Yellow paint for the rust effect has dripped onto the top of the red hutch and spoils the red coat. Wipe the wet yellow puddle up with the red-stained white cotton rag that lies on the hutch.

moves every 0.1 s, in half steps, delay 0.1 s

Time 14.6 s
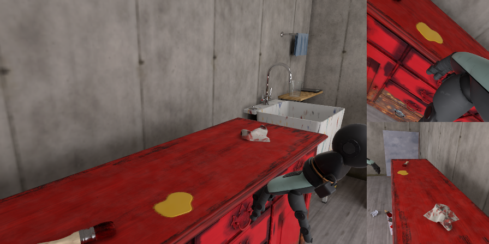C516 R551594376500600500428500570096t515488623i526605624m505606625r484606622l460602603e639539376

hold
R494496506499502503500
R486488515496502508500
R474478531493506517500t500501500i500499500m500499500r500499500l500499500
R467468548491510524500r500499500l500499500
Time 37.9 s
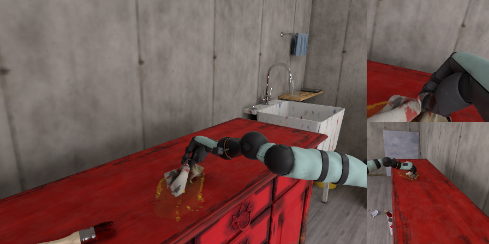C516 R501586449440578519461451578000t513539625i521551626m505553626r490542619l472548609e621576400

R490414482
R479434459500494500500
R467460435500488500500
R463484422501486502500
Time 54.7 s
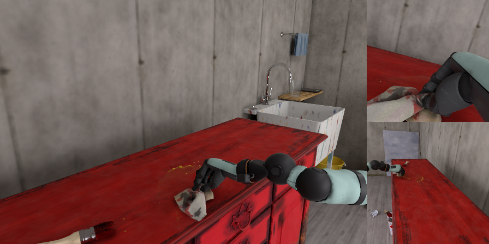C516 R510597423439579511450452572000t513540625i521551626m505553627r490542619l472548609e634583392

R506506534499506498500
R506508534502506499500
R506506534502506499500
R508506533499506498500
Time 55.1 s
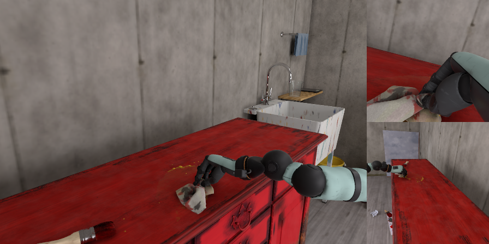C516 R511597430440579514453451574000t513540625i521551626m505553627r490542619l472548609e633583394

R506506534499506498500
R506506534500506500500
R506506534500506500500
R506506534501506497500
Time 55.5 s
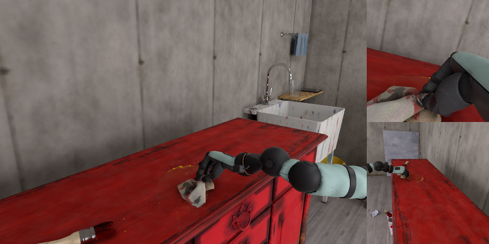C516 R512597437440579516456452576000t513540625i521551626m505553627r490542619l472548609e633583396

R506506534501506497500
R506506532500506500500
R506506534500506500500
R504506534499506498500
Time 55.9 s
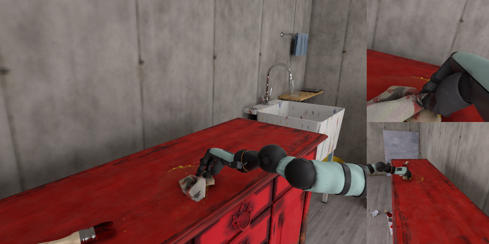C516 R513597444441579518460452578000t513540625i521551626m505553627r490542619l472548609e633583398

R503506529499506498500
R503506524
R505506522502504499500
R505506522
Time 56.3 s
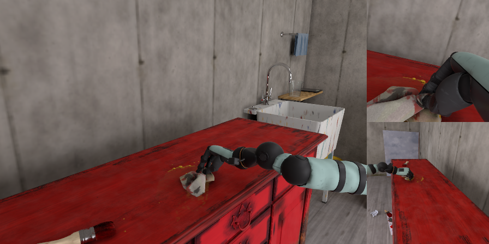C516 R514597450442579520462452579000t513540625i521551626m505553627r490542619l472548609e631582399

R502506520500504500500
R503506522
R502506520499504498500
R502506520
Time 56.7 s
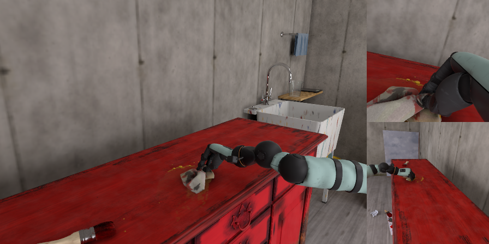C516 R514597454442579522464452580000t513540625i521551626m505553627r490542619l472548609e631582400

R502506520500504500500
R503506522
R503506522500504500500
R503506522
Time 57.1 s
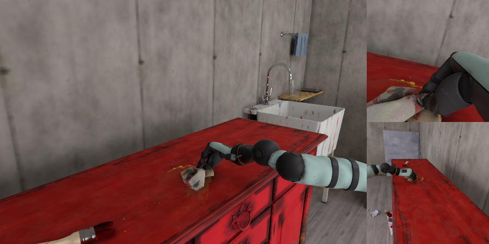C516 R514597459442578523466452581000t513540625i521551626m505553627r490542619l472548609e630582402

R502506520501504497500
R502506520
R500506521500504500500
R503506522
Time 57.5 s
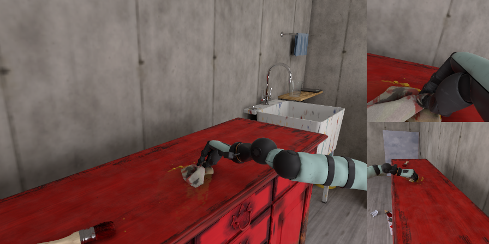C516 R515597463443579525468451581000t513540625i521551626m505553627r490542619l472548609e629581403

R502506520500502500500
R502506520499504498500
R502506520
R502506520500504500500
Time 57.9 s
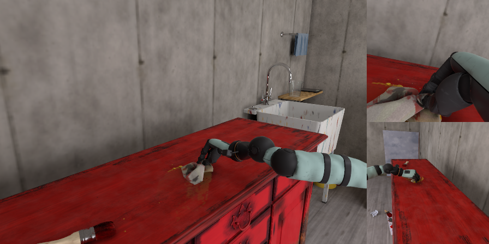C516 R515597467444579526470452582000t512540625i521551626m505553627r490542619l472548609e628580404

R502506520
R502506520502504499500
R503506522
R502506520499504498500
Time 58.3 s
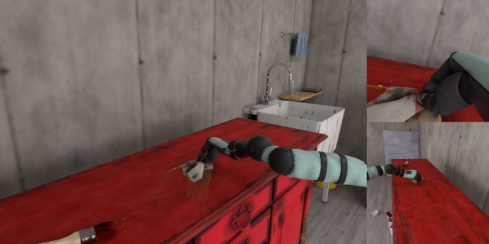C516 R515597471444578528472451583000t512540625i521551626m505553627r490542619l472548609e627580406

R503506522
R502506520500504500500
R502506520
R502506520500502500500
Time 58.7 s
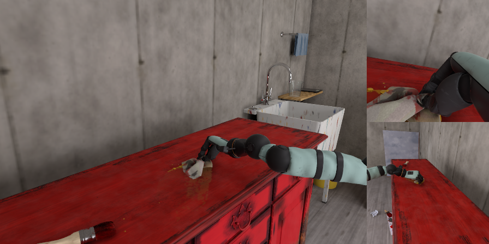C516 R515597475444578529475451583000t512540625i521551626m505553627r490542619l472548609e626579407

R503506522500504500500
R502506520
hold
hold
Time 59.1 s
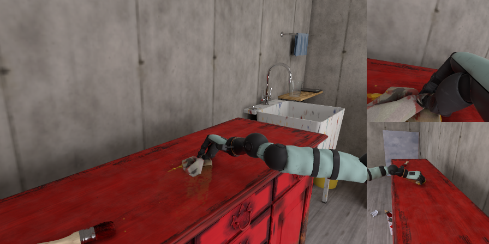C516 R516597479445578530476451584000t512540625i521551626m505553627r490542619l472548609e625578409

hold
R501484502
R501458502
R498430501
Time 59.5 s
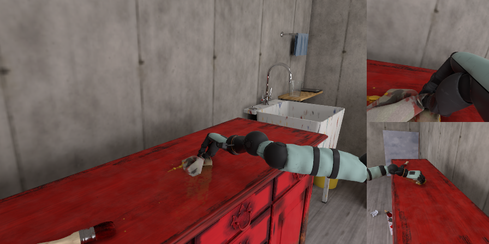C516 R516595480445578530476451584000t512540624i521551626m505553627r490542619l472548609e625578409

R497412499
R491406492
R480412483
R460436466500494500500
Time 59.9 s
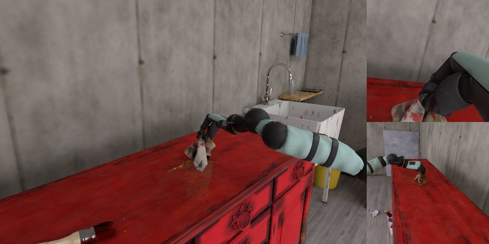C516 R515576478445578530476451584000t512540624i521551626m505553627r490542619l472548609e620575409

R443464451500488500500
R433486441501486502500
R428494439501486502500
R428500439501488502500
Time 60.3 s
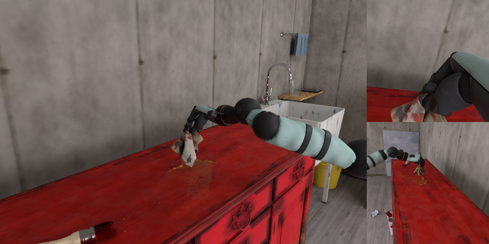C516 R501569467442577525469450581000t512540624i521551626m505553627r490542619l472548609e612569407

R428500439501488504500
R433500439501486502500
R436500443501488502500
R448500455501490502500
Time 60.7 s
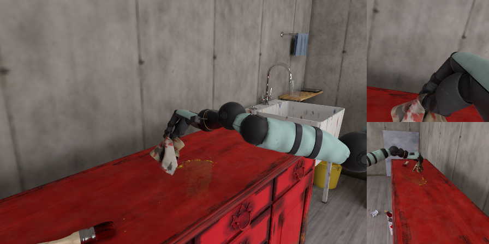C516 R485569454439576520462449577000t512540625i521551626m505553627r490542619l472548609e604563403

R465500469501492502500
R483500486
hold
hold
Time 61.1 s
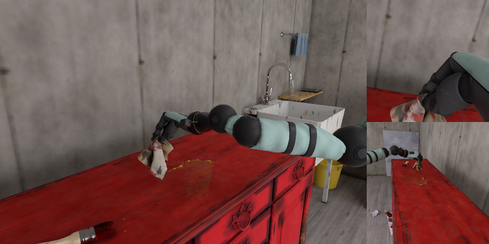C516 R479569448437576518459449576000t512540625i521551626m505553627r490542619l472548609e600559402

hold
hold
hold
hold
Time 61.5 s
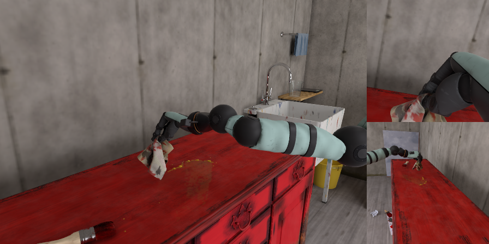C516 R479569448437576518459449576000t512540625i521551626m505553627r490542619l472548609e600559402

hold
hold
hold
R490514514500502500500
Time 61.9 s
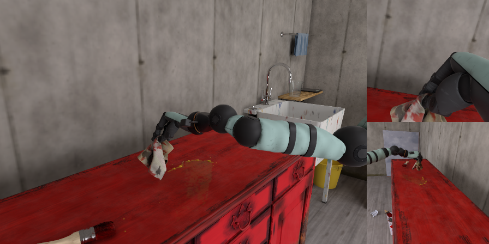C516 R479569448437576518459449576000t512540625i521551626m505553627r490542619l472548609e600559402

R482530531500504500500
R487546538501504502500
R497560537500504500500
R512568530500504500500
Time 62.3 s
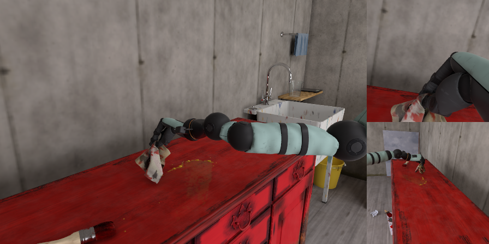C516 R476577455437575520462448577000t512540625i521551626m505553627r490542619l472548609e598556404

R519566521500504500500
R526570517499504498500
R526564517500504500500
R526550517500504500500
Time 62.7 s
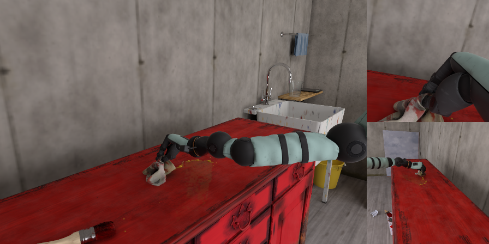C516 R481592460438576521464449578000t512540625i521551626m505553627r490542619l472548609e600558406

R528534516499504498500
R526516517499504498500
R529508518499504498500
R531506520499504498500
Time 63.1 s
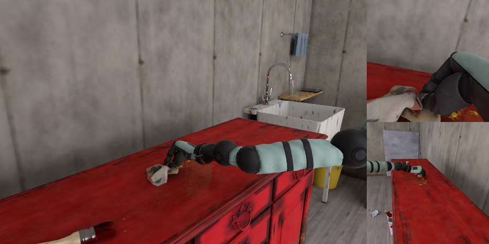C516 R486597463439576523466449579000t512540624i521551626m505553627r490542619l472548609e604562407

R531508520499504498500
R531506518499504498500
R531506520499506498500
R531506520499506498500
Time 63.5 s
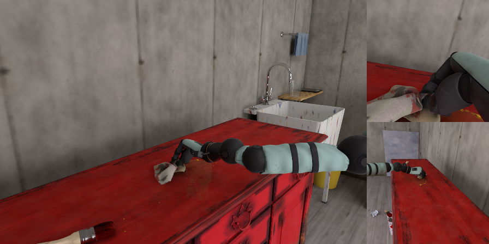C516 R493597467440576524468449580000t512540624i521551626m505553627r490542619l472548609e609567408

R531506520499504498500
R531506520499504498500
R531506520499504498500
R531506518499504498500
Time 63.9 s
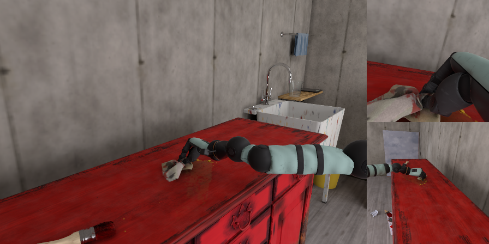C516 R499597471441577526471450581000t512540624i521551626m505553627r490542619l472548609e614570408

R531506520499506498500
R531506520499506498500
R531506520501504497500
R531506518501504497500
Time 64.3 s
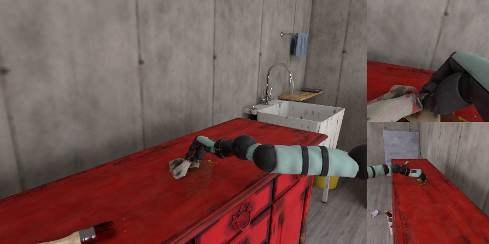C516 R505597475443577528473450582000t512540624i521551626m505553627r490542619l472548609e617573409

R530506516499504498500
R525506513499504498500
R521506512499504498500
R518506509
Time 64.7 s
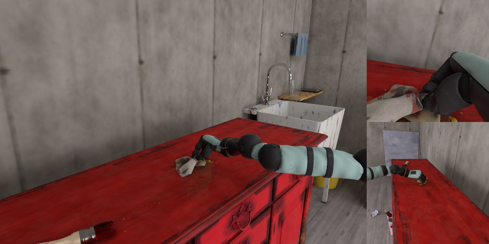C516 R511597478444577530475450583000t512540624i521551626m505553627r490542619l472548609e621576409

R518506509499502498500
R515506508499504498500
R515506508
R517506507499502498500
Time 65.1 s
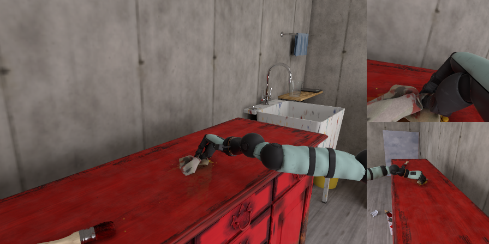C516 R514597480445577531477450584000t512540624i521551626m505553627r490542619l472548609e623577409

R517506507499502498500
R515506508499502498500
R517506507499504498500
R518506509
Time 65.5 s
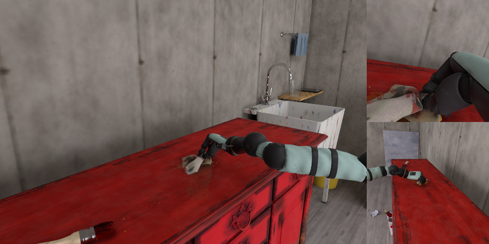C516 R517597482445578531478451584000t512540624i521551626m505553627r490542619l472548609e624578410

R517506507
R518506509499502498500
R515506508499504498500
R515506508
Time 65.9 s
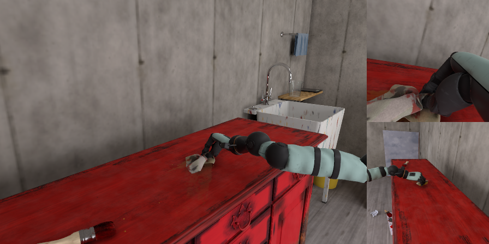C516 R520597483446578532479451585000t512540624i521551626m505553627r490542619l472548609e626579410

R517506507499502498500
R518506509499502498500
R517506507499504498500
R517506507
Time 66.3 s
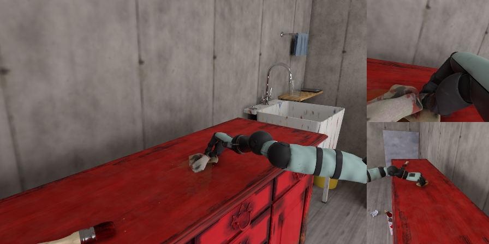C516 R523597485447578533480451585000t512540624i521551626m505553627r490542619l472548609e628579410

R515506508500502500500
R518506509500502500500
R517506507499502498500
R515506508499504498500
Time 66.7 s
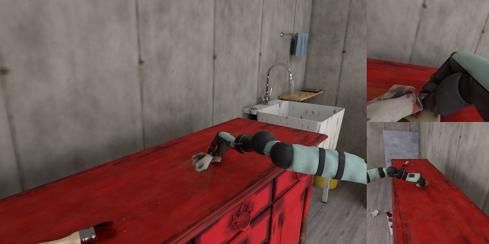C516 R526597487447578534482451585000t512540624i521551626m505553627r490542619l472548609e630580410

R515506508
R518506509499502498500
R518506509499502498500
R517506507499504498500
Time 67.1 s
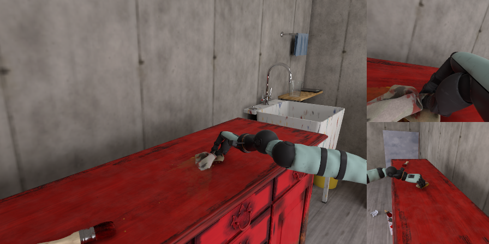C516 R529597488448578535483451586000t512540624i521551626m505553627r490542619l472548609e631581410

R517506507
R515506508499502498500
R515506508499502498500
R517506507
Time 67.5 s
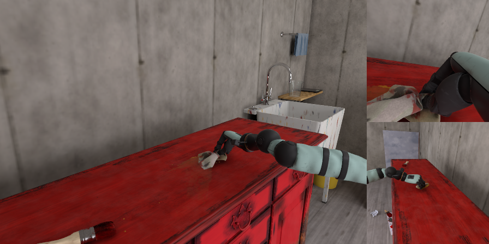C516 R532597490449579535485451586000t512540624i521551626m505553627r490542619l472548609e632582410

R517506507499504498500
R517506507
R515506508
R518506509499502498500
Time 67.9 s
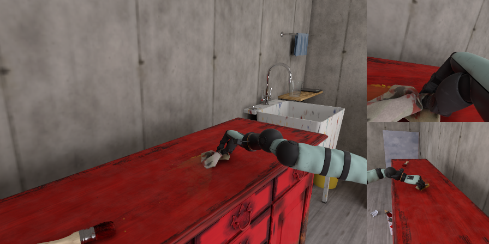C516 R535597491450579536486452586000t512540624i521551626m505554627r490542619l472548609e634582410

R515506508499504498500
R517506507
R517506507500502500500
R517506507500504500500
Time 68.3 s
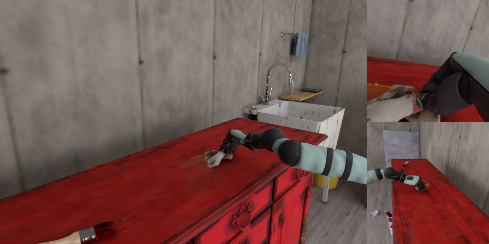C516 R538597493451579537487452587000t512540624i521551626m505554627r490542619l472548609e635583410

R516506510
R516506510499502498500
R517506507
R517506507497502499500
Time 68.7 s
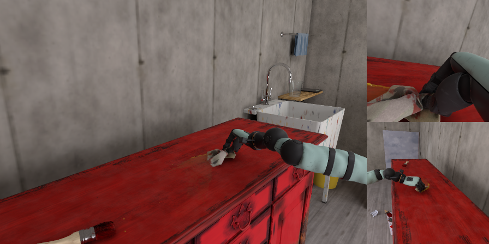C516 R541597495451579538489451587000t512540624i521551626m505554627r490542619l472548609e637583410

R517506507497504499500
hold
hold
hold
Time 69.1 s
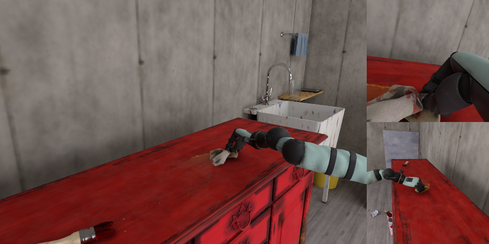C516 R543597496452579538491452587000t512540624i521551626m505554627r490542619l472548609e638584410

R503484501
R503460501
R500432500
R500414500
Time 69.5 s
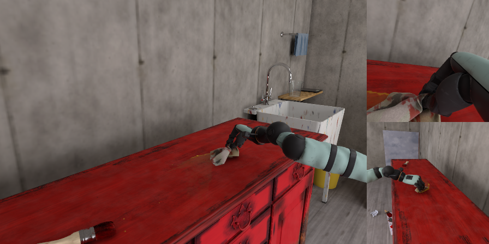C516 R544591496453579538490452587000t512540624i521551626m505554627r490542619l472548609e637583411

R502408508
R510412518
R527434540500508500500
R542460560502516499500
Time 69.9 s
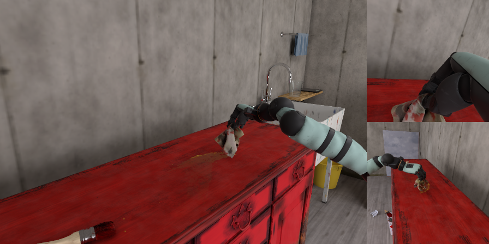C516 R546572499452579538491452587000t512540624i521551626m505554627r490542619l472548609e630580414

R550484572502518499500
R553496576500516500500
R555500575500516500500
R553500576501516502500
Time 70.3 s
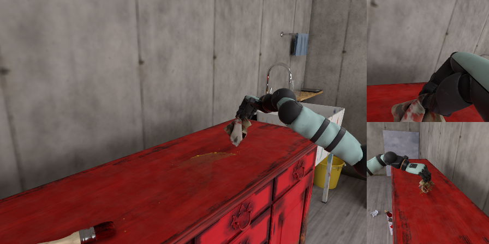C516 R557569515458579544502452588000t512540624i521551626m505554627r490542619l472548609e629577420

R551500574501516502500
R549500569502516499500m500483491
R538500553502512499500
R527500538500508500500
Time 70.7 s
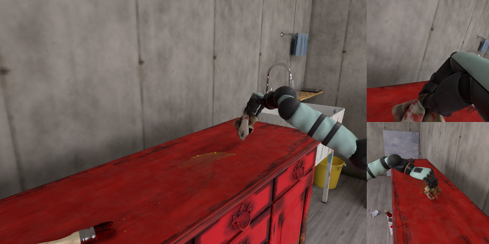C516 R569569531463579550512451587000t512540624i521551626m505554627r490542619l472548609e630576427

R512500519
R504500505500502500500
hold
hold
